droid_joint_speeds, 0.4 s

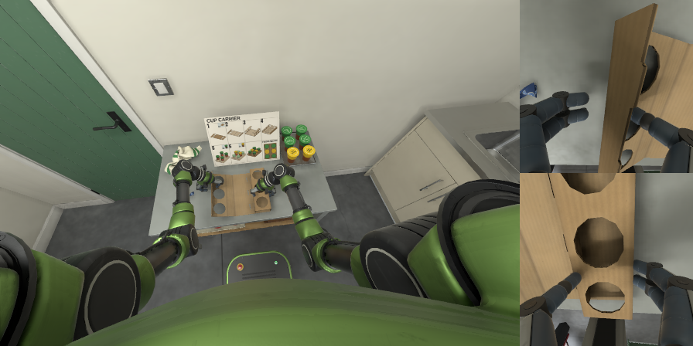R joints -9 3 84 47 -83 93, 471 -59 832, 0 12 -99, 5 -99 -12, 70, tips 0 -44 144, 12 43 145, -12 43 145. L joints 10 15 69 42 -90 80, 543 220 819, 0 -5 -100, 5 -100 5, 44, tips 0 31 129, 12 -30 131, -12 -30 131. Torso joints 727. Base. Head -6 60. Camera 97 -7 1716, 50 -5 -87, -10 -99 0

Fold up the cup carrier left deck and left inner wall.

[0.00, 0.00, 0.00, 0.00, 0.00, 0.00, 0.56, 0.000, 0.002, -0.002, 0.000, 0.000, 0.000, 0.000, 0.000, 0.000, 0.12, 0.09, -0.35, 0.27, 0.01, -0.28, 0.62, 0.000, 0.004, 0.000, 0.000, 0.000, 0.000, 0.000, 0.000, 0.000, 0.000, 0.000, 0.000, 0.000, 0.00, 0.00]
